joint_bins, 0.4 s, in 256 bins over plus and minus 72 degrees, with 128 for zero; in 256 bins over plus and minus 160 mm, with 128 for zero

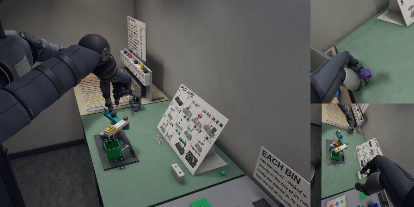R joints 110 73 -89 120 114 -68 -14, 423 -220 447, 0 0 -100, 45 89 0, 15, tips 15 26 125, 15 68 125, 7 44 74, -10 40 66, -22 39 60. L joints 47 55 -81 42 139 -28 -48, 564 516 18, -1 -21 -98, -100 1 0, 7, tips 15 -30 124, 16 -60 126, 7 -44 69, -10 -40 61, -21 -40 55. Torso joints 821. Base. Camera 426 -872 788, 17 87 -47, 98 -18 1

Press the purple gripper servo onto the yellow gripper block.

128 128 128 128 128 128 128 39 128 128 128 128 128 128 128 128 128 128 128 128 128 128 128 137 140 118 150 116 133 146 0 128 128 128 128 128 128 128 128 126 128 127 126 128 127 126 128 128 128 128
